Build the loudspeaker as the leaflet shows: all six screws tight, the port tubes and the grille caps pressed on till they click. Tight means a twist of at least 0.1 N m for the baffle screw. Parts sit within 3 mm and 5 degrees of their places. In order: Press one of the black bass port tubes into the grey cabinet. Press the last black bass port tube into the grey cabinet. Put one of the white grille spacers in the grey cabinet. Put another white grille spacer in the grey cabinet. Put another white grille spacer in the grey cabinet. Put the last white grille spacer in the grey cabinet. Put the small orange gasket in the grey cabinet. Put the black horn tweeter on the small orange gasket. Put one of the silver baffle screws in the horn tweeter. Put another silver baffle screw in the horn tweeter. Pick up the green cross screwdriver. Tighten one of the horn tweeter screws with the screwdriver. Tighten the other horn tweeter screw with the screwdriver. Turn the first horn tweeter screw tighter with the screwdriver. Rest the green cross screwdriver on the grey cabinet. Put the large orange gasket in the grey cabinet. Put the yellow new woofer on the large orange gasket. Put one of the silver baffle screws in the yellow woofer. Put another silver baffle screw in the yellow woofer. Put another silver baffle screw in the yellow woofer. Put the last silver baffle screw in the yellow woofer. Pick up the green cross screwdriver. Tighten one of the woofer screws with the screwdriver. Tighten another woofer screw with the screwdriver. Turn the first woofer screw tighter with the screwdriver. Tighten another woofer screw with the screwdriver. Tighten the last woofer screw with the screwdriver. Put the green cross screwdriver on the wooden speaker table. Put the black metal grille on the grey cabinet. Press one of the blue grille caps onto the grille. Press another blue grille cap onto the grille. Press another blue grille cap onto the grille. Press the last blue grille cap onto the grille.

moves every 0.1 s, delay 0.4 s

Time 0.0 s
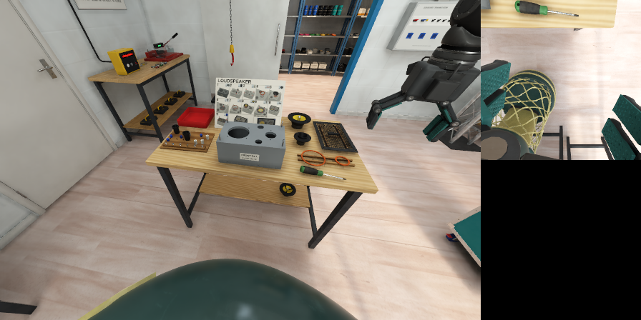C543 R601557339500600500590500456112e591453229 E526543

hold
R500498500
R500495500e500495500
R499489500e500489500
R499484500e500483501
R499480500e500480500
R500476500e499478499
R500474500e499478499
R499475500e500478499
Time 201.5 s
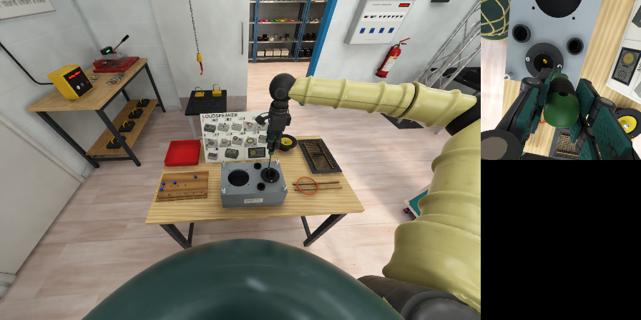C548 R536616381500600499500501600030e647555334 E495548

R501502501501551500500
R501502500501551500500e502498498
R501502500501552500500
R501502500501552500500e503498497
R500502499501552501500
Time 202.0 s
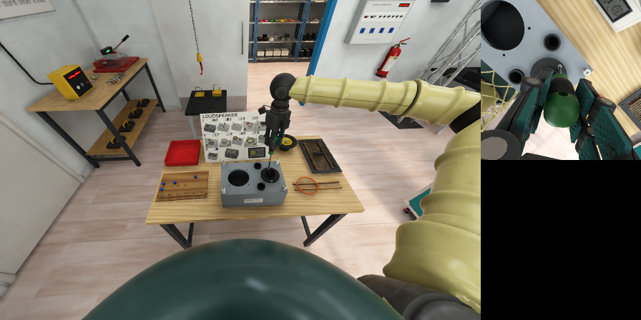C548 R537616382500600500587500550030e647552334 E495548

R500502499501552501500e502497497
R500502499501552501500
R500502499501552501500e502498497
R500502499501552501500
R499502499501552501500e502497497
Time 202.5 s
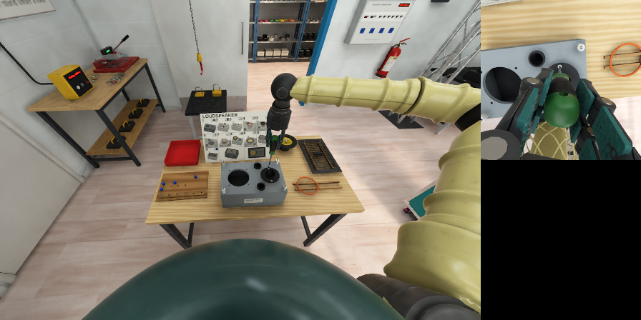C548 R538616382501600500591499458030e647550333 E495548

R499502499501551500500
R499502499501536500500e500498499
R500502499501516500500
hold
hold
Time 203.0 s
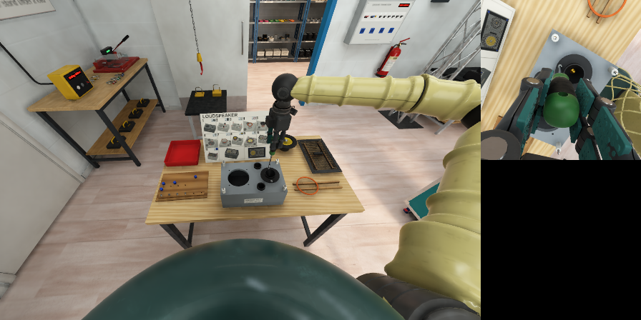C548 R538616381500600499518499402030e647547332 E495548

R500499501500482500500
R500496502500463500500e500504501
R499496502501453500500e501506501
R499498501501449500500e501506501
R499499501500448500500
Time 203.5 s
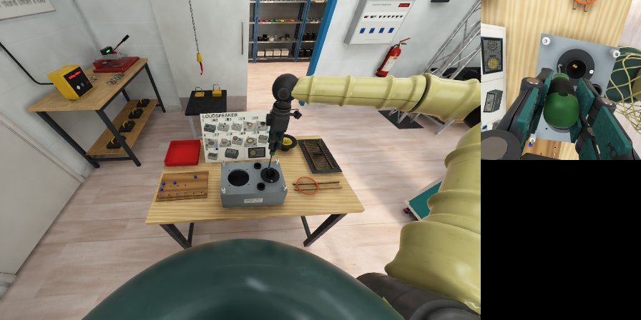C548 R538616381500600500495500400030e647546331 E495548

R498500501499448500500e500505502
R498500501499448500500
R498500500500448500500e498506503
R497499500500447500500
R497500500500447500500e499507503
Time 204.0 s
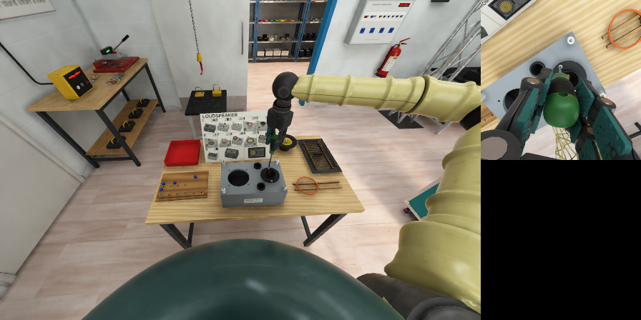C548 R538614382500600500577500437030e648548332 E495548

R497500500500448500500
R498500499500448500500e499506502
R498499499500447500500
R498500498500447500500e501507501
R498500498500448500500
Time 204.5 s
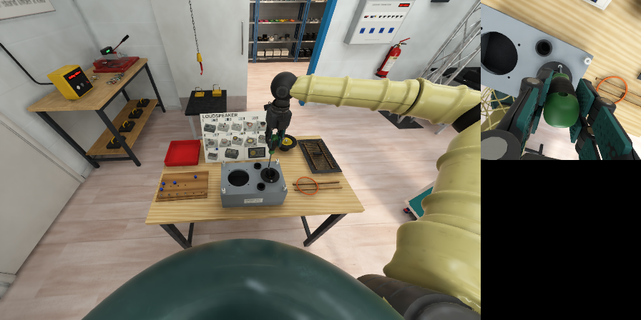C548 R537615382500600500596500529030e647551333 E495548

R498500498500448500500e500505501
R499499498500448500500
R499500498499447500500e501507501
R499499498499447500500
R500500499500448500500e501506500
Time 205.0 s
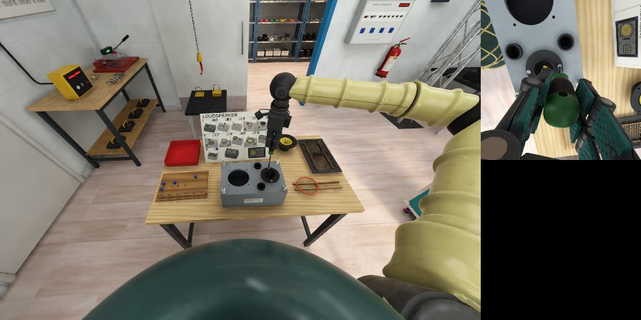C548 R536615381500600500530500595030e647554334 E495548

R501499498500448500500
R501500498500448500500e502505499
R501499499500447501500
R501500499499447500500e503506499
R501500499500451500500
